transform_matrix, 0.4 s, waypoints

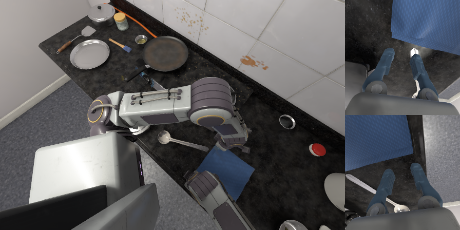R 245 -19 79, 0 0 -100, -82 -57 0, 29. L 418 103 80, 0 0 -100, -82 -57 0, 28. Base. Camera 173 54 740, 8 35 -93, 97 -23 0
right matrix: 0.574 -0.819 -0.002 0.245 -0.819 -0.574 -0.001 -0.019 0.000 0.002 -1.000 0.079; gripper: 0.029
left matrix: 0.575 -0.818 -0.001 0.418 -0.818 -0.575 0.000 0.103 -0.001 0.001 -1.000 0.080; gripper: 0.028
base: 0.000 0.000 0.000

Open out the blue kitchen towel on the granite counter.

right matrix: 0.582 -0.813 0.002 0.247 -0.813 -0.582 0.001 -0.019 0.000 -0.002 -1.000 0.014
left matrix: 0.576 -0.818 -0.003 0.419 -0.818 -0.576 0.000 0.104 -0.002 0.003 -1.000 0.015
